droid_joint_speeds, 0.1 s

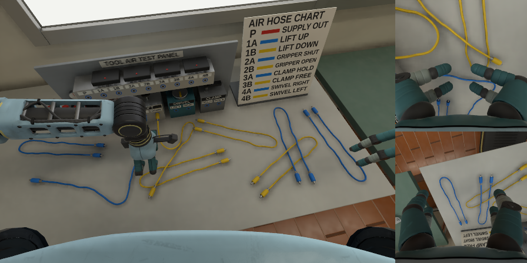R joints 116 113 -112 126 84 -98 -75, 302 -451 191, 0 0 -100, 0 100 0, 112, tips 19 -66 131, 19 66 131, -19 66 131, -19 -66 131. L joints 76 49 -103 124 68 -78 85, 349 144 63, 1 2 -100, -100 -9 -1, 28, tips 19 22 109, 19 -22 109, -19 -22 109, -19 22 109. Torso joints 751. Base. Head 0 60. Camera 119 -1 615, 51 0 -86, 0 -100 0

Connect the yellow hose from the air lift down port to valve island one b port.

[0.00, 0.00, 0.00, 0.00, 0.00, 0.00, 0.00, 0.00, 0.000, 0.000, 0.000, 0.000, 0.000, 0.000, 0.000, 0.000, 0.000, 0.000, 0.000, 0.000, -0.25, 0.06, 0.06, 0.24, -0.24, -0.06, 1.32, 0.75, 0.000, 0.000, 0.000, 0.000, 0.000, 0.000, 0.000, 0.000, 0.000, 0.000, 0.000, 0.000, 0.000, 0.000, 0.000, 0.00, 0.00, 0.00]
